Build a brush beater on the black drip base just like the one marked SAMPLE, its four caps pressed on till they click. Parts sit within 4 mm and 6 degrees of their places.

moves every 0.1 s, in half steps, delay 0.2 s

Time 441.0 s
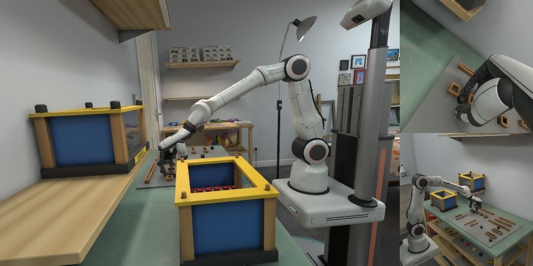C511 R466586451499600501400499497021t521537677i522596678m509562606r486557594l470555584e598482465

Rt501509498i501490498m500499495r500500496l501501496
R500498500t500511498i501489498r500500496
R500498500t500509498i500494498m500500495r500500496l501501496
Ri500495499m500500495r500500496l501501497
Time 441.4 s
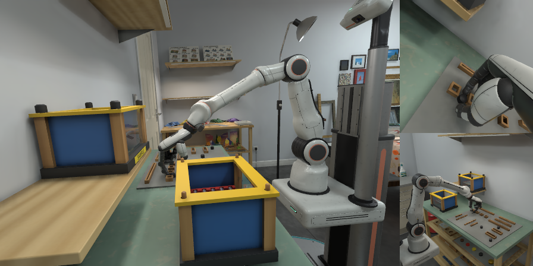C511 R466586451499600501400499497007t522544675i523586676m509561601r486557590l470556581e597482465

Rt500505499i500495499m500500496r500501496l500501497
Ri501494499m500500496r500501496l500501497
Rt501506499i501494499m500500496r500501496l500501497
Rt500493502i499511502m500500504r500499503l500499503
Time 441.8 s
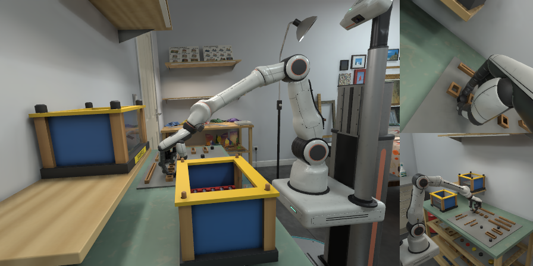C511 R466586451499600501400499497006t522545675i522584676m509561596r486558586l470557577e597482465

Rt499491502i498513502
R502498502t499491501i498513501r499499504
Rt500505500i500496500m499501507r499500507l500499506
Ri500493500
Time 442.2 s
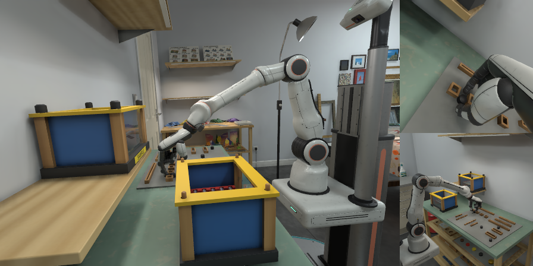C511 R466586451499600501400499497017t521540677i521595678m509561599r486557588l470557579e597482465

hold
Rt500505500i501493500
Rt500504500i501493500
Rt500504500i501493500
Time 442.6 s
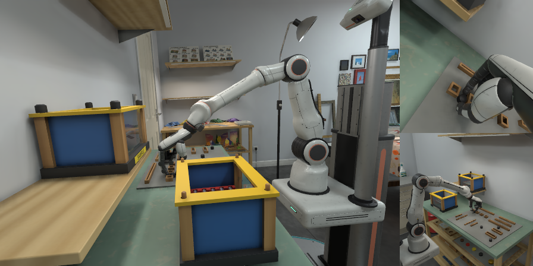C511 R466586451499600501400499497009t522545677i522590679m509562605r486557594l469556585e597482465

Rt500503499i500496499r500500499
Rt500508498i501492497m500500497r500501497l501500497
Rt501513496i502488495m500499495r500500496l501501496
Ri502488496m500500495r500500496
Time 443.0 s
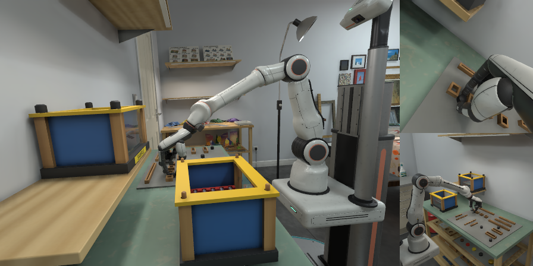C511 R466586451499600501400499497006t522546677i522585679m509562605r486557593l470556584e597482465

Rt501515496i502487497m500500495r500500496l501501496
Rt501513496i502487496m500500496r500501496
Rm500500496r500501496l501501497
Rm500500496r500501496l500501497
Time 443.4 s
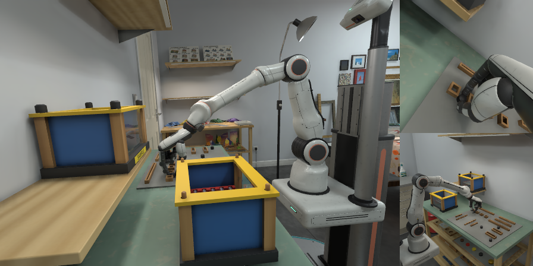C511 R466586451499600501400499497005t521547677i523585679m509562598r486557587l470557579e597482465

Rm500500496r500501496l500501497
R502498500m500500496r500501496l500501497
R502496500m500500496r500501497l500501497
R502492500m500501496r500501497
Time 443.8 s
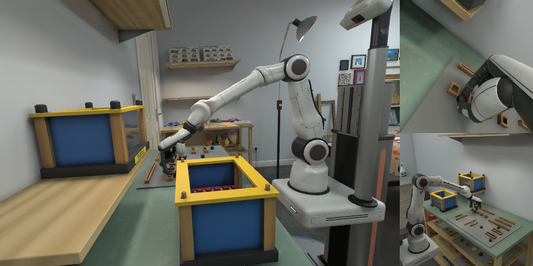C511 R466586451499600501400499497005t521547677i523584678m509563593r486559582l470559575e597482465

R502490502
R502488502m500501498r499502499l500500499
R502486502
R500482500
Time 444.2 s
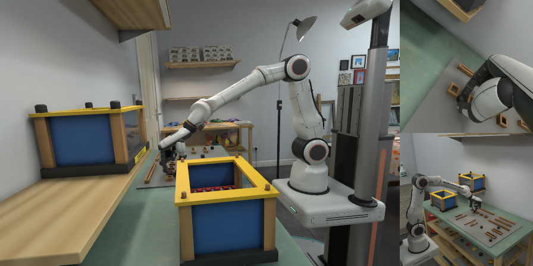C511 R466584451499600501400499497005t521547677i523584678m509564589r486560580l469559573e598482465

R500480500
R500480500
R502480502
R502486502
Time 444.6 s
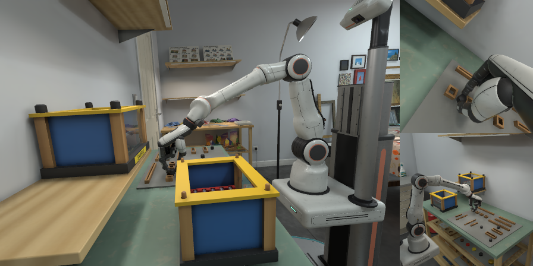C511 R466581451499600501400499497006t521547677i523584678m509564589r485561580l469559572e599482465

hold
R502498500
hold
Rt502514496
R504492500
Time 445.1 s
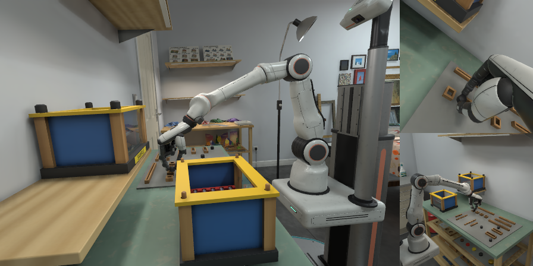C511 R466579451499600501400499497006t521547677i523584678m509564589r485561580l469559572e600482465

R510480499
R516466497
R524454494
R527444488
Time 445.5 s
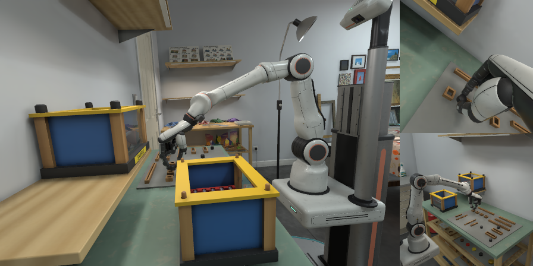C511 R467575451499600501400499497006t522547677i523584678m509564589r485561580l469559572e603481465

R529436480
R528434472
R527438464
R527444456
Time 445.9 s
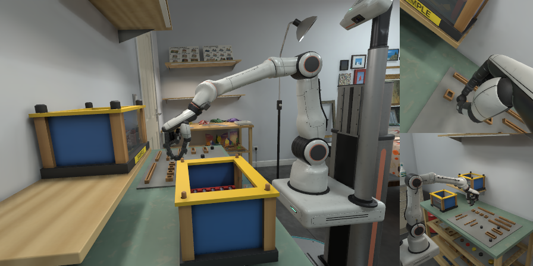C511 R473562446498600501400498497006t522547677i523584678m509564589r485561580l469559572e611480464

R526448448
R524452442502500500500
R520456440
R515462437
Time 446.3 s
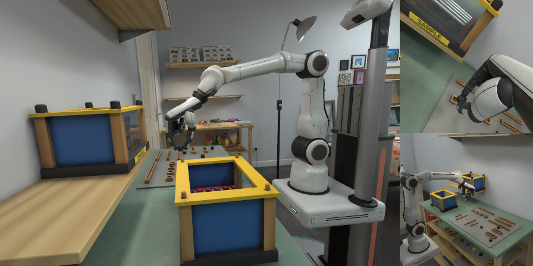C511 R479551436498600502400498497006t522547677i523584678m509564589r485561580l469559572e617480465

R511466433
R507472429
R505476429
R505478427498498500500
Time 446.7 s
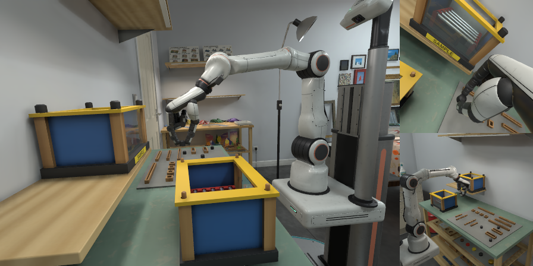C511 R481544423498600502400498497005t522547677i523584678m509564589r485561580l469559572e617480464

R507480427
R507486429
R507494427
R507504433
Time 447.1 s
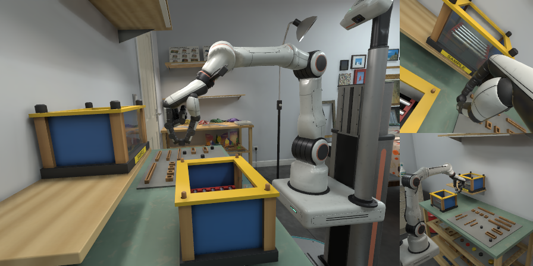C511 R482540407498600502400498497005t522547677i523584678m509564589r485561580l469559572e613480462

R506514445
R503520464
R503520480
R503516492t503514496i501488496
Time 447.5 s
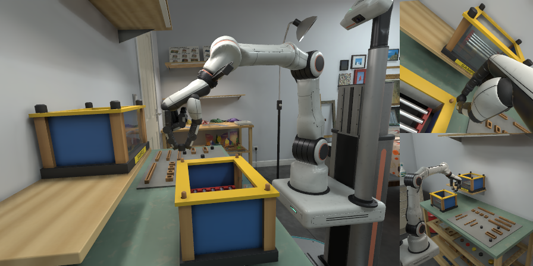C511 R483543392498600502400498497005t522547677i523584678m509564589r485561580l469559572e607480458

hold
hold
hold
hold
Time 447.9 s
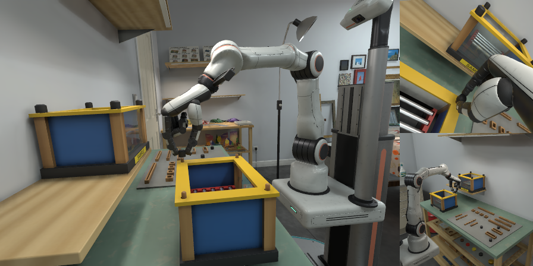C511 R483545391498600502400498497005t523547677i522584678m509564589r485561580l469559572e607481458

hold
R500498504
hold
hold
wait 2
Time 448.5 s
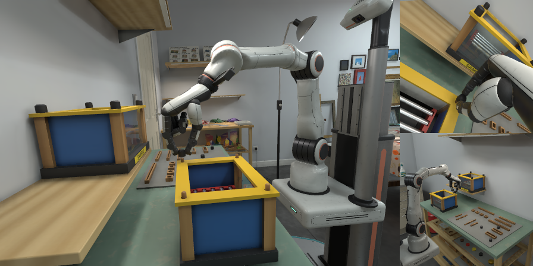C511 R483545391498600502400498497005t523547677i522584678m509564589r485561580l469559572e607481458

R502498504
R502500504t500514496
R500502504
R500504502
R502504502
R502504502
hold
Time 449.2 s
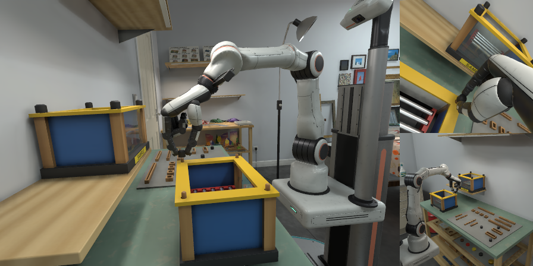C511 R483546392498600502400498497005t522547676i522585678m509564589r485561580l469559572e607481458

R500502502
R500502502
R502502502
R502502502
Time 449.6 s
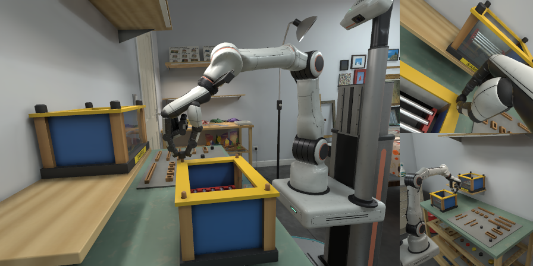C511 R483547391498600502400498497005t522547676i522585678m509564589r485561580l469559572e607481458

R500504502
R500504504
R502504504
R502502502
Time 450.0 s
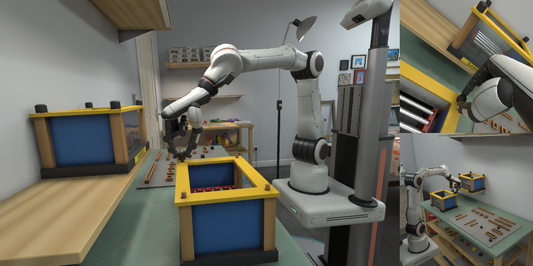C511 R483548391498600502400498497005t522547676i522585678m509564589r485561580l469559572e607481458

R500502502
R500502502
R502502502
R502502502
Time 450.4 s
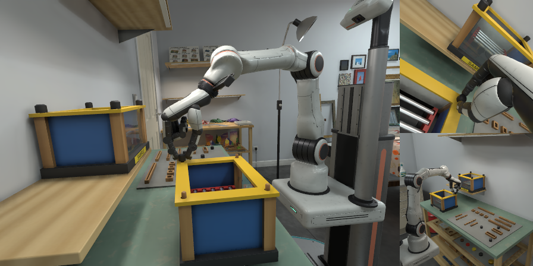C511 R483549392498600502400498497005t522547676i522585678m509564589r485561580l469559572e607481458

R502502502
hold
R500502502
hold
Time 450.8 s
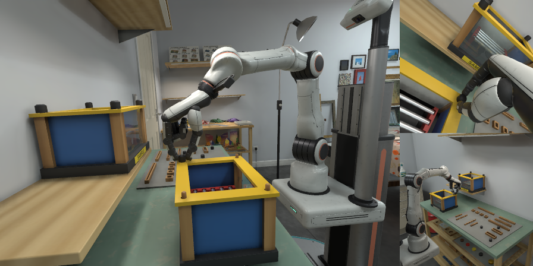C511 R483549391498600502400498497005t522547676i522585678m509564589r485561580l469559572e607480458

hold
R502502502
hold
hold
hold
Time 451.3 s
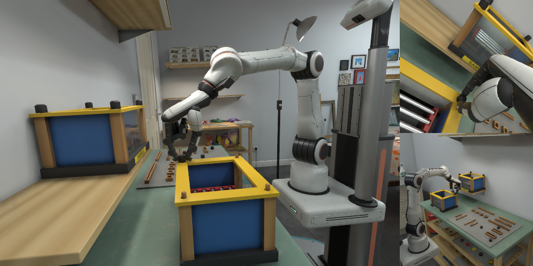C511 R483549391498600502400498497005t522548676i522585678m509564589r485561580l469559572e607481458

R500500504
hold
R500498502
hold
hold
R502496504
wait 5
Rt501512497i502489497r500501499
R502494502t500508498i501493498
Rt500507499i501494499m500500501r500500501l501500501
Rt500508498m500499502
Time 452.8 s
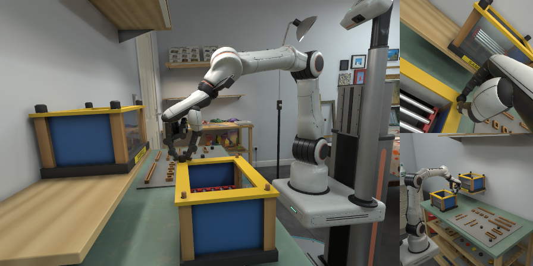C511 R483549392498600502400498497005t522547676i522585678m509564589r486561579l469559572e607481458

Ri501493498l501499501
Rt500508497i501491497m500500501
Rt500509497i501489497m500501500r500500499
Rt501511497m500501499l500501499
Rt501512497i502488497
Ri502488496
Rr500501499
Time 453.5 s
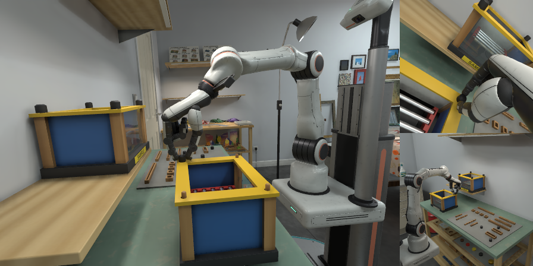C511 R483549392498600502400498497005t522548676i522585679m509564590r486561580l469559572e607480458

Rt501510497i502490497m500500499
R500498502t501513497i502488497
R500500502t501511497i501490497
Rt500507498i500493498
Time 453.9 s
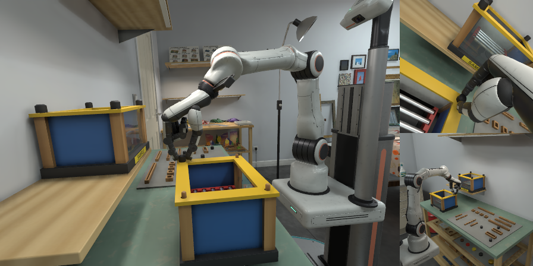C511 R483549392498600502400498497005t522548677i523585679m509564589r486561579l469560572e607481458

R502500502t500506498m500500502r500499501l501499501
Ri501494498r500499502l501499502
Rt501507498m500499503
hold
Rt501505499i501495499m500500501
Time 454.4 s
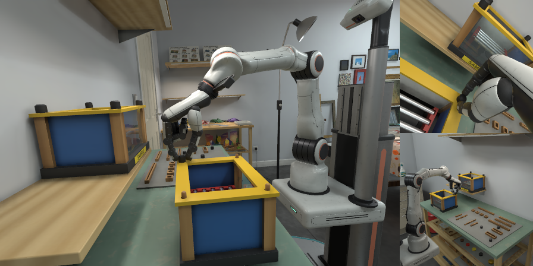C511 R483549391498600502400498497006t521547676i522585679m509564590r486560581l469559574e607481458

Rt500502500i500498500m500501499
Rt500499500i499500500
Rt500498500i500501500
Rt500498500i500502500
Rt500498500i500503500
Rt500494500i499506500m500499502r500499502l500499501
Rt500487500i499510499m500497505l500499502
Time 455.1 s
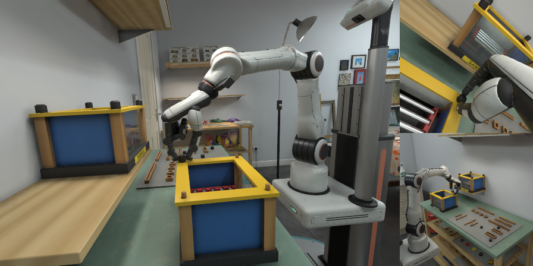C511 R483549391498600502400498497009t521545677i522588679m509564591r486560582l469559574e607481458

Rt500482499i499512499m500499505r500496505l501496505
Rt500484499m500497506r500496506l501498508
Rt500489500i500504500m499500509r500497505
Rt500496500m499501508r500500503l500501504
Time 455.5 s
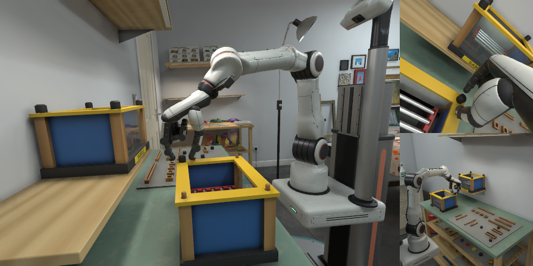C511 R483549391498600502400498497025t521533676i521598678m510561595r486558585l469556577e607481458

Rt500500501m500500503r500500502l501500502
Rt500502501m500501502r500501502
Rt500504501r500501502
Rt500504500r500501502
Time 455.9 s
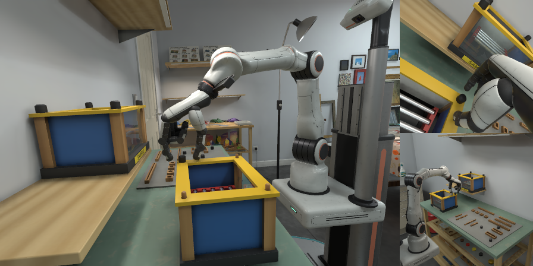C511 R483549391498600502400498497036t521524676i521602678m509561604r486556591l470555584e607481458

Rt500505500r500501502
R500498502t500505500m500500501
R500484502
R500468504t500503500
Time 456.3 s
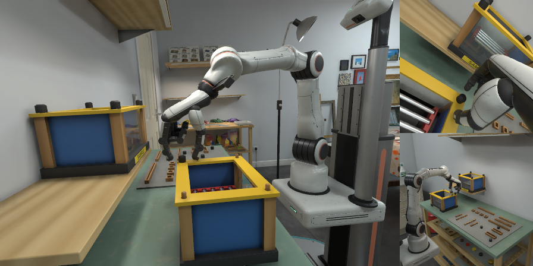C511 R483549391498600502400499497032t521528677i521602678m509562605r486557593l470555584e607481458

R503456520
R505456540
R507466566t500499500
R510482583
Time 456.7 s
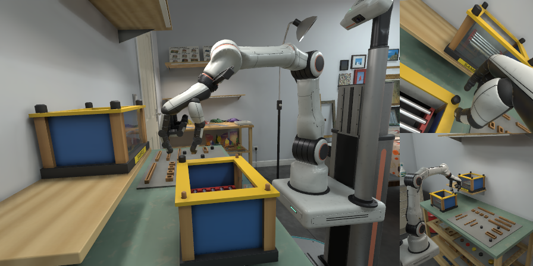C511 R483542395498600502400498497029t521532677i521602678m509561605r486557593l470555584e609480459

R513498591
R513506591
R515512591
R515516589t500501500
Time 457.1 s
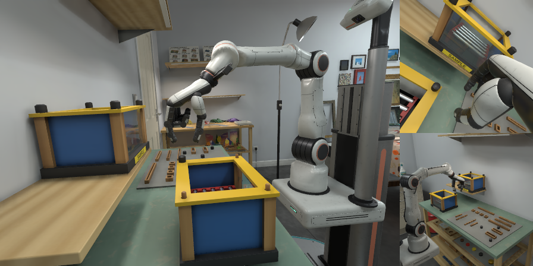C511 R485540414498600501400498496030t521531677i521602678m509561605r486557593l470555584e618479465

R515522589
R515526587
R514530585502502498500
R514530585
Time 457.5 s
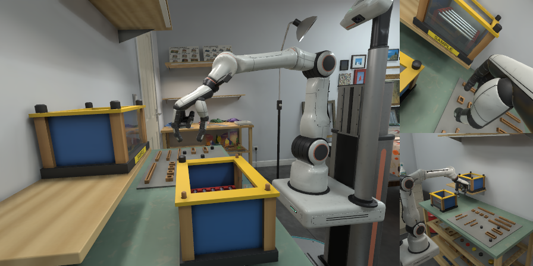C511 R488545433498600501400498496029t521532677i521602678m509561605r486557593l470555584e626480466

R514532585
R514532583
R514534585
R515532587
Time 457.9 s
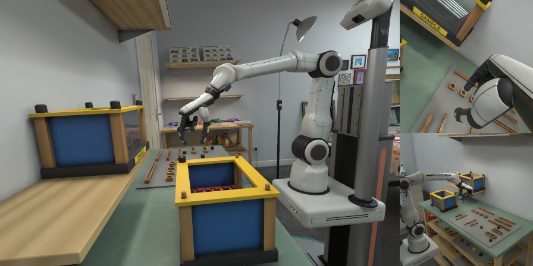C511 R491552451499600501400499497029t521532677i521602678m509561605r486557593l470555584e630480465

R513530589
R515526587
R515524587
R516522587
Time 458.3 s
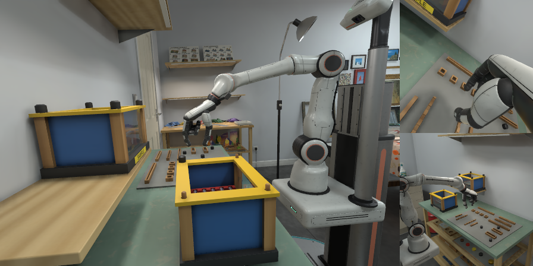C511 R494559471499600501400499497029t521532677i521602678m509561605r486557593l470555584e631480462

R516522587
R517522587
R515524587
R515528587
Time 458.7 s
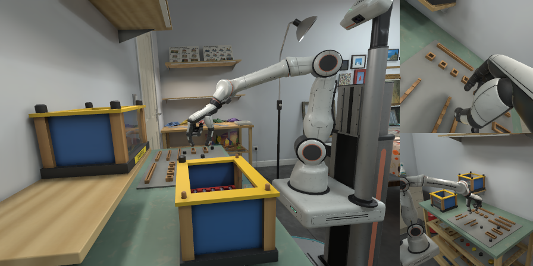C511 R497563487499600501400499497029t521532677i521602678m509561605r486557593l470555584e628480461

R510534583
R506540580
R503542562
R501542546
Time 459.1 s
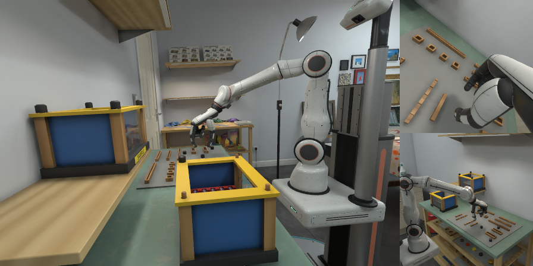C511 R500570506499600501400499497029t521532677i521602678m509561605r486557593l470555584e621480463

R500536528
R499528516
R500514506
hold
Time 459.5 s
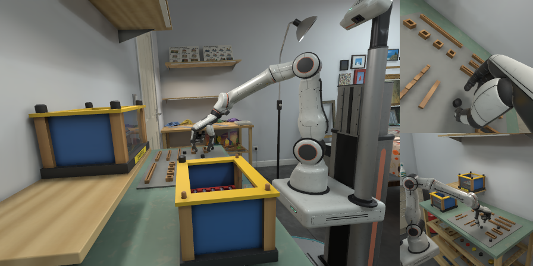C511 R500580515499600501400499497029t521532677i521602678m509561605r486557593l470555584e613480469

hold
hold
hold
hold
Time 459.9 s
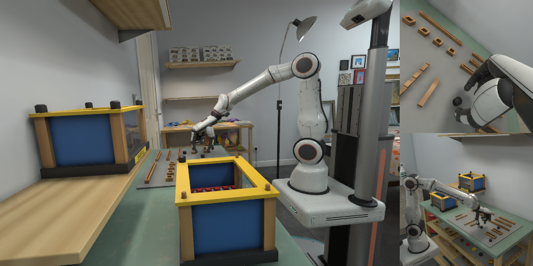C511 R500580515499600502400499497029t521532677i521602678m509561605r486557593l470555584e613480469

hold
R500500496
hold
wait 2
Rt500505500i500495500
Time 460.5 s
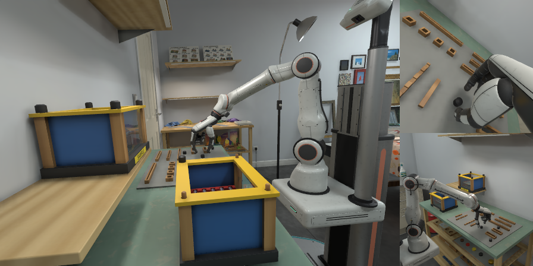C511 R499580515499600502400499497029t521532677i521602678m509561605r486557593l470555584e613480469

R502502500
R502504502t500501500i500499500
R502508502t500504499i500496499m500500499r500500499
R502510502t500501500i500498500m500501500r499500500
R502510500t500503499i500497499
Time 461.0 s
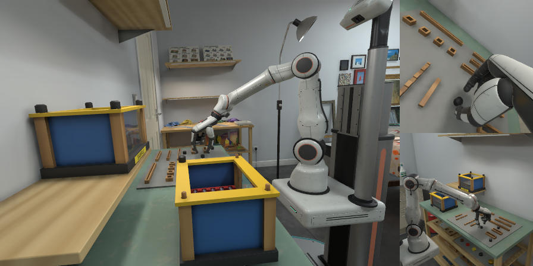C511 R500581515499600502400499497023t522536677i522598678m509561605r486557593l470555584e613480469

R502510500t500507499i500493499m500500497r500501497l500501497
R502510500t500499500i499500500m500500501r500500501l500500501
R502510500l500500501
R500510500i500503501r500500502
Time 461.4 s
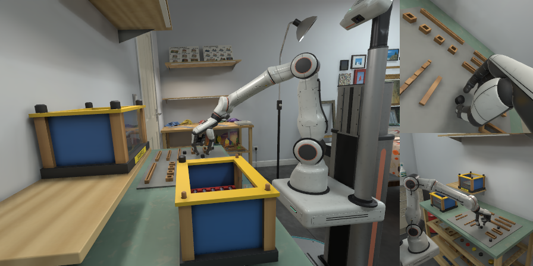C511 R500584515499600502400499497015t522541676i522594677m509562603r486557592l470556583e612480470

R500508500
R502506500
R502504498
hold
